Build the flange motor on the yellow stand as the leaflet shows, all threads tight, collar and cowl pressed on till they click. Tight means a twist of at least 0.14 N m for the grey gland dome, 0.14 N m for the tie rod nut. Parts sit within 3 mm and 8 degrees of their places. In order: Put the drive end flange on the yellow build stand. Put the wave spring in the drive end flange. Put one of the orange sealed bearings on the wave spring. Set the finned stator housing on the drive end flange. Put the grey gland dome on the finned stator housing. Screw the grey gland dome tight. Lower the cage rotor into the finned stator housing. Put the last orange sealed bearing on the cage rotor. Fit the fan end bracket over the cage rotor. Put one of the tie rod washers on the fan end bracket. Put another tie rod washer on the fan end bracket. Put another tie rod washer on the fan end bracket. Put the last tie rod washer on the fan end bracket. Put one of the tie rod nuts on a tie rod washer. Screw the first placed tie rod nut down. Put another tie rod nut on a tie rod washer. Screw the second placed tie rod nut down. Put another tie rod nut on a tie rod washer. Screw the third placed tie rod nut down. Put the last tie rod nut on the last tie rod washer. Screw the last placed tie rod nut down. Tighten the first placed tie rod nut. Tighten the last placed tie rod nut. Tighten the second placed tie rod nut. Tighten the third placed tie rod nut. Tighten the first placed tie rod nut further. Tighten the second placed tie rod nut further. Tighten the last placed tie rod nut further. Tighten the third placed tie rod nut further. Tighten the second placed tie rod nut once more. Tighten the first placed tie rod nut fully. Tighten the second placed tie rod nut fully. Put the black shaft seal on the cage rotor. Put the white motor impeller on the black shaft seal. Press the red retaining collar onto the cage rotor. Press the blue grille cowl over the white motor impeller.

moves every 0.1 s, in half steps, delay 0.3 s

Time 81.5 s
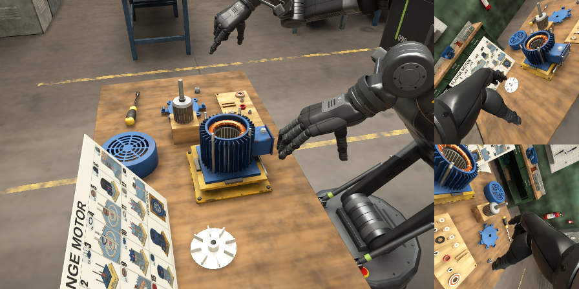C539 R505607503484595528421505439069t515489623i515604624m506543574r490540566l478539560e571598560 L546602371497600501597503475096t515511624i521398626m504395625r488395621l472397603e630595335

R450596586t500505499i500501498m500500501
R449596585t500510500i500496498
R451594579499502503500t500506500
R451594579t500506500i500492499
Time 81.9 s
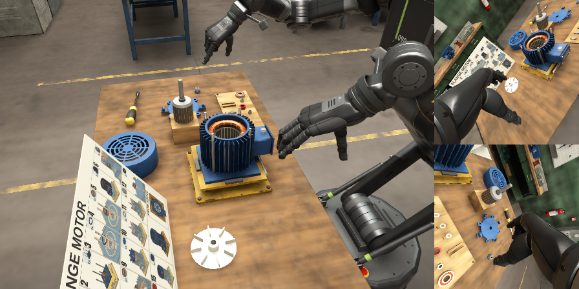C539 R495626519485595528420505440056t515498624i515595627m506543575r490541566l479539560e580603568 L546601371497600501597503475096t515511624i521398626m504395625r488395621l472397603e630595335

R452594581t500507500i500489500
R457592578t500512500i500487500
R462586570t500505500i500494500m500500499
R474564552t501519498i501483498m500500497r500500498l500501498
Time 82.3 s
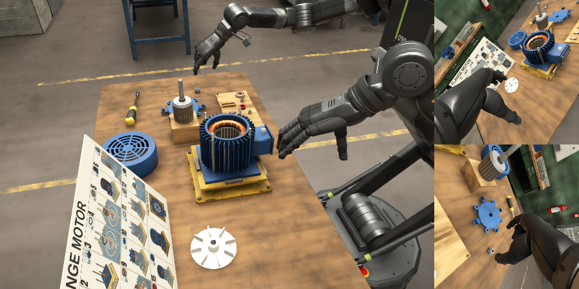C539 R484646536485595528420505440042t515507624i515585625m506543575r490541566l479539560e583607569 L546601371497600501597503475096t515511624i521398626m504395625r488395621l472397603e630595335

R485540534501502502500t500501500i500497500m500500499r500499500l500501500
R493516516t500502500m500500501l500500501
Rt499497501i499505501r500500501l500500501
R502498499 L503498501
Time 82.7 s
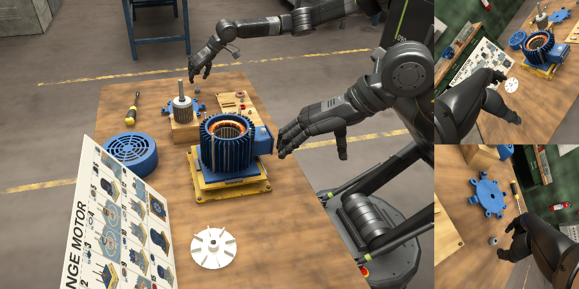C539 R478660548485595528419504441019t515522624i516569624m506543573r490540565l479540559e582609566 L546602371497600501597503475096t515511624i521398626m504395625r488395621l472397603e630595335

Rt500501500
hold
hold
hold
R502496499
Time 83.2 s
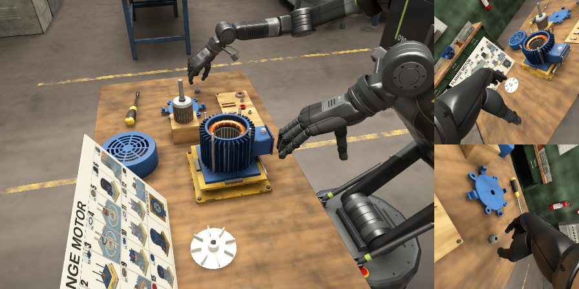C539 R478661548484595528419504441025t515519624i515575625m506543574r490540566l478539560e582609566 L546602371497600501597503475096t515511624i521398626m504395625r488395621l472397603e630595335

R501496497
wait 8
R501514497
R500530496
R501544495500498500500
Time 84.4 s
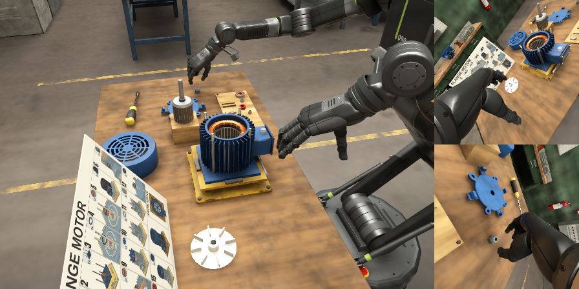C539 R478661548484595528419504441025t515519624i515575625m506543574r490540566l478539560e582609566 L546601371497600501597503475096t515511624i521398626m504395625r488395621l472397603e630595335

R501542497
R503536498
R503522501
hold
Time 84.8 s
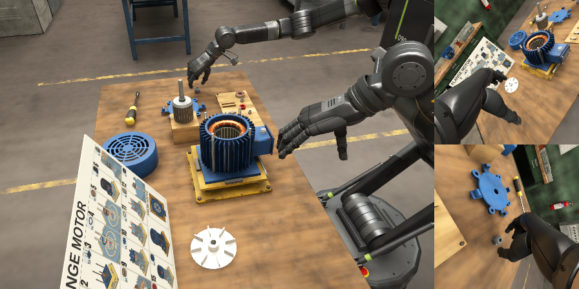C539 R477667547484595528420504441025t515519624i515575625m506543574r490540566l478539560e582612563 L546602371497600501597503475096t515511624i521398626m504395625r488395621l472397603e630595335

hold
hold
Rt500506500i500494500
Rt500511500i500488500
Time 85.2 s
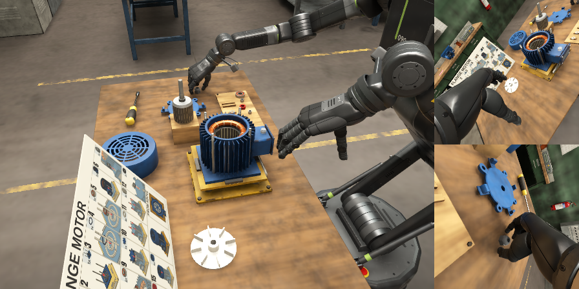C539 R478672547484595528420504440025t515519624i515575625m506543574r490540566l478539560e582613562 L546601371497600501597503475096t515511624i521398626m504395625r488395621l472397603e630595335

Rt500512500i501487500
Rt500503499i500496499
R501500502t500506498i501493498m500500497r500500497l500500498
Rt501504498i501495498
Rt501505499m500500497r500500497l501500497
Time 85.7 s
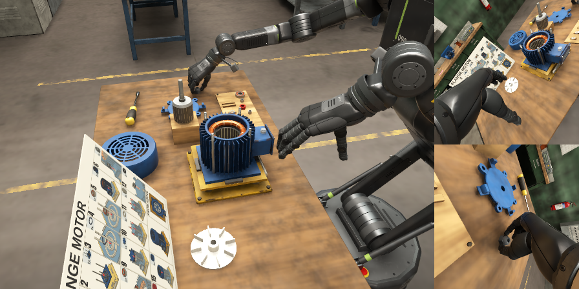C539 R477671547484595528420504440011t515529625i515565626m506543574r490540566l478539560e582613562 L546602371497600501597503475096t515511624i521398626m504395625r488395621l472397603e630595335

Rm500500497r500500497
Rm500500497l501501498
R506490494m500500497r500501498l500500498 L495504503500508500500
R509472483500496500500 L479516508500522500500
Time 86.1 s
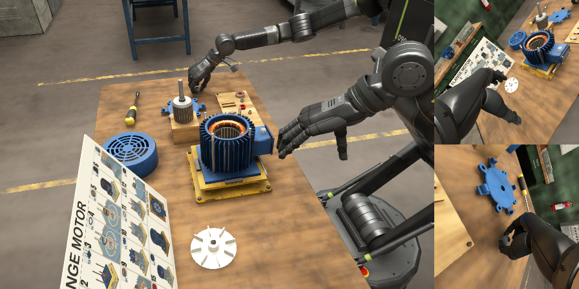C539 R477672547484595528420504440010t515529624i515564625m506544571r490540563l479540557e581613562 L546602371497600501597503475096t515511624i521398626m504395625r488395621l472397603e630595335

R514460471500490500500 L459534512500540500500
R520460459500486500500 L442550515500558500500
R528466449500484500500 L440552516501562502500
R531470445500482500500 L452538514499548503500
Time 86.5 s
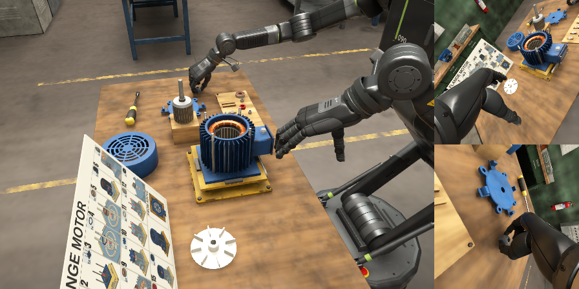C539 R478669545483595528421504439010t515529624i516564625m507544568r490541561l479540555e582612563 L543604372497600502594503465096t515511624i521398626m504395625r488395621l472397603e626597338

R533470444500482500500t500505499i500495499m500500498r500501498l500501499 L472520507499530503500
R534470439499482498500t500506499i500494499
R538466425499478498500t500505499i500495499m500500497r500501498l500501498
R542456409498472501500m500500499e497492502
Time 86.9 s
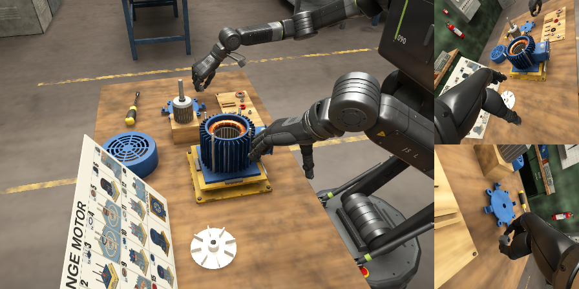C539 R483662534480594526429504430010t515529624i516564625m507544568r490541561l478540555e585612567 L532613375498600503574503433096t515511624i521398626m504395625r488395621l472397603e616599344

R550450395498468501500t501504499i501496499l501500500
R555448387499466498500t501505499i501495499
R558450381499464498500t500506499i501494499
R561446377500462500500t500508498i501492498m500501499r500500499l500501499
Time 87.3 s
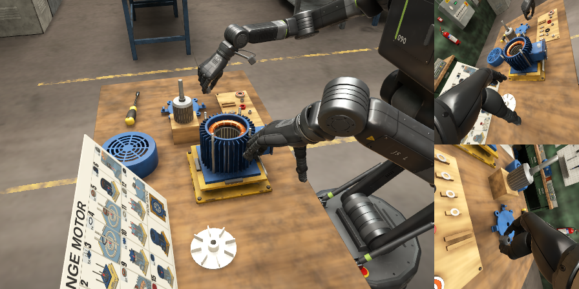C539 R490656520477595523439504421010t515529624i515564625m507544565r490542559l478541553e585611567 L532614375498600503572504431096t515511624i521398626m504395625r488395621l472397603e616599344

R565444377500462500500t500506499i501494498m500501498r500501498
R562446379499464498500t500505499m500501499r500500499
R561446377499464498500t500504499i500496499 L501498502
R562448379500464500500m500499502r500499501l500499501
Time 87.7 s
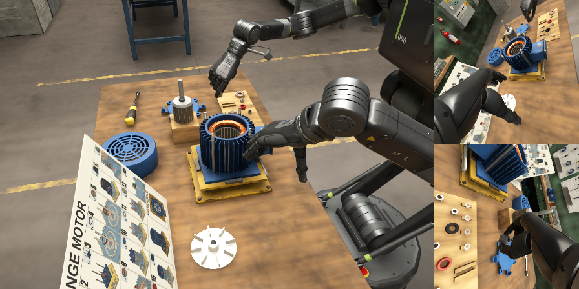C539 R504645493471595515464504407010t515529624i515564625m507544565r490542558l479541553e580611562 L531614375498600503572504431096t515511624i521398626m504395625r488395621l472397603e616599344

R560450384500464500500t501504499
R556456389499464498500r500500501
R546462404499468498500t501504499i501495499
R537468423500474500500
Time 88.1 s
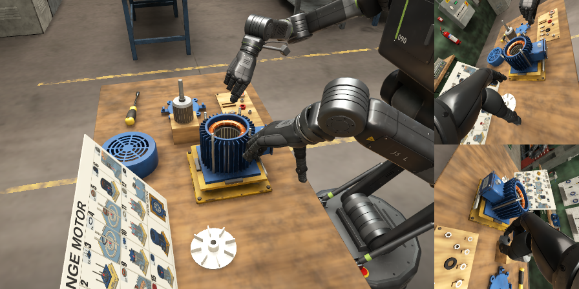C539 R515635471469595509486504401011t515529624i515564625m507545565r490542558l478541552e574611553 L531614375498600503572504431096t515511624i521398626m504395625r488395621l472397603e616599344

R532472435498478501500
R530476439497480499500
R529486437499482498500
R529500435500482500500
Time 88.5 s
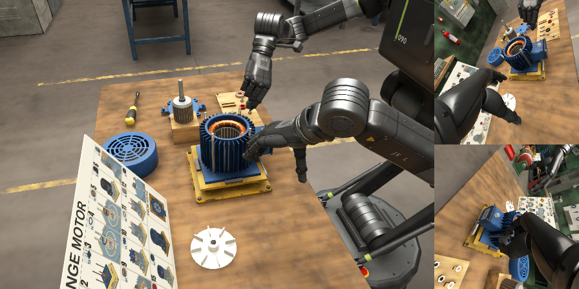C539 R525627448468595501510505401010t516529624i515564625m507544566r490542559l478541553e566608538 L531614375498600503572504431096t515511624i521398626m504395625r488395621l472397603e616599344

R524516449498484501500
R515532473
R506532494
R502516503500500500500
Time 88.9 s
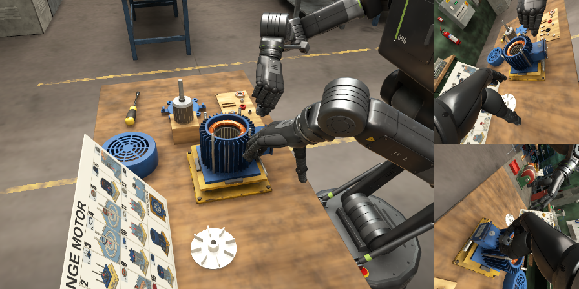C539 R531626435468595497523504403010t516529624i515564625m507544566r490542559l478541553e564608528 L531614375497600503572504431096t515511624i521398626m504395625r488395621l472397603e616599344

hold
R501498502
hold
hold
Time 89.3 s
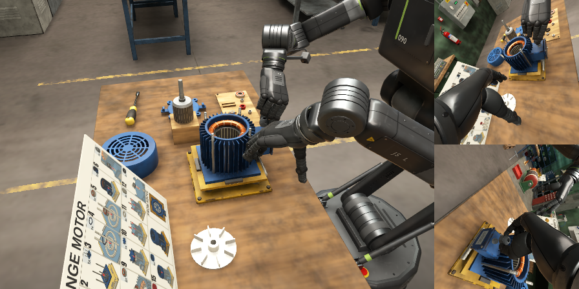C539 R532631433468595496526504404010t516529624i515564625m507544566r490542559l478541553e565610527 L531614375498600503572504431096t515511624i521398626m504395625r488395621l472397603e616599344

hold
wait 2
R501498506
hold
hold
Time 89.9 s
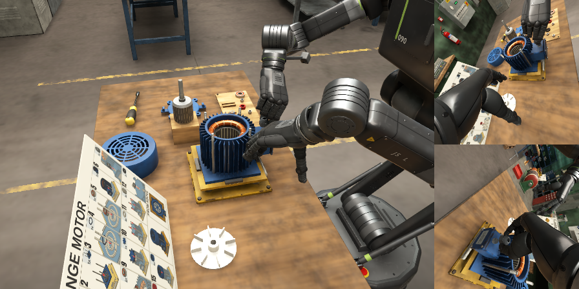C539 R532631433469595496526504403010t516529624i515564625m507544566r490542559l478541553e566610527 L531614375497600503572504431096t515511624i521398626m504395625r488395621l472397603e616599344

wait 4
R501506502
R501514502
R502520503
R502516503
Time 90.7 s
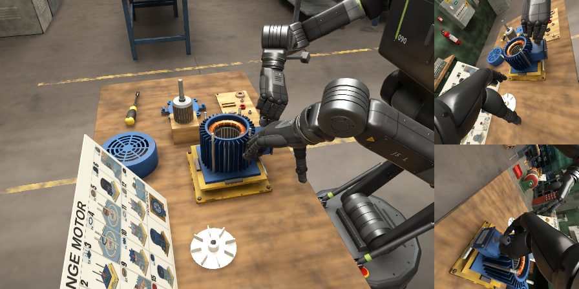C539 R532631433469595496526504403010t516529624i515564625m507544566r490542559l478541553e566610528 L531614375497600503572504431096t515511624i521398626m504395625r488395621l472397603e616599344

hold
hold
R501498502
hold
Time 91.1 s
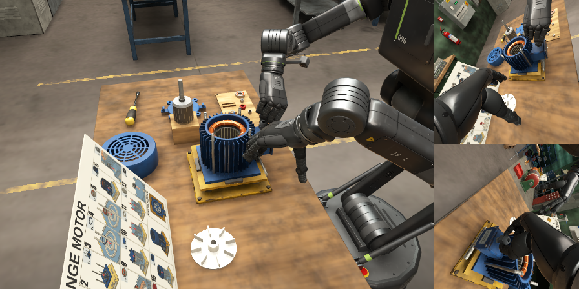C539 R532634433469595496526504403010t516529624i515564625m507544566r490542559l478541553e567612528 L531614375497600503572504431096t515511624i521398626m504395625r488395621l472397603e616599344

hold
hold
R502498503
R505498504
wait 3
R499496503
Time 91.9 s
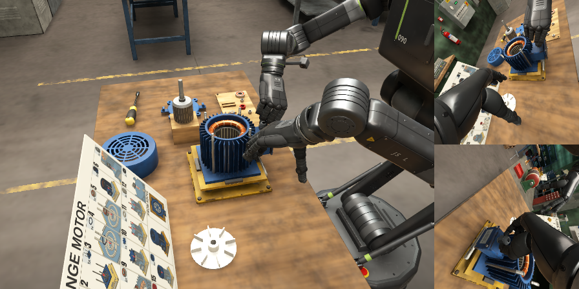C539 R532635433469595496526504403010t516529624i515564625m507544566r490542559l478541553e567612528 L531614375497600503572504431096t515511624i521398626m504395625r488395621l472397603e616599344

hold
R501496502
hold
hold
R501498502
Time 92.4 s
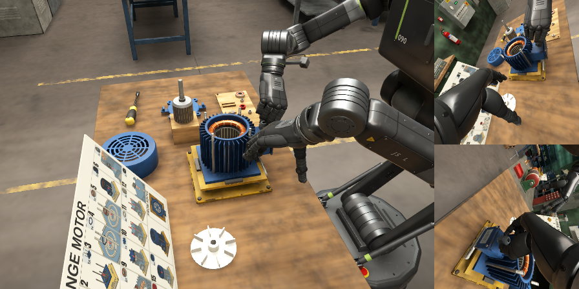C539 R532635433469595496526504403010t516529624i515564625m507544566r490542559l478541553e567612529 L531614375497600503572504431096t515511624i521398626m504395625r488395621l472397603e616599344

R501500502
hold
R501502502
hold
R503502501
hold
R504500502
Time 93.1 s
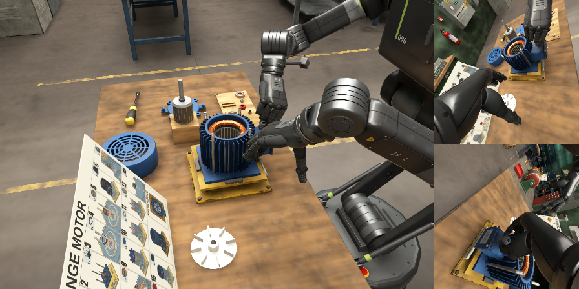C539 R532635433469595496526504403010t516529624i515564625m507544566r490542559l478541553e567612528 L531614375497600503572504431096t515511624i521398626m504395625r488395621l472397603e616599344

R502500503
R501502502
hold
hold
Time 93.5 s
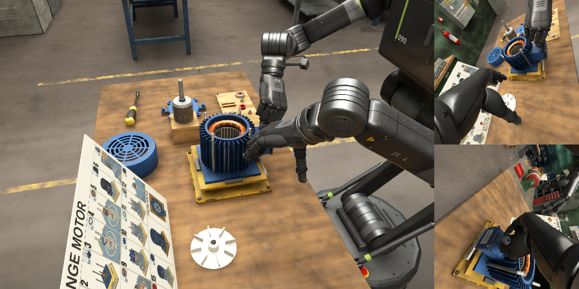C539 R532636433469595496526504403010t516529624i515564625m507544566r490542559l478541553e567612529 L531614375497600503572504431096t515511624i521398626m504395625r488395621l472397603e616599344

hold
Rt499502500i500498500
Rt500501500i500499500
Rt500499500i500501500
Rt500498500i500502500
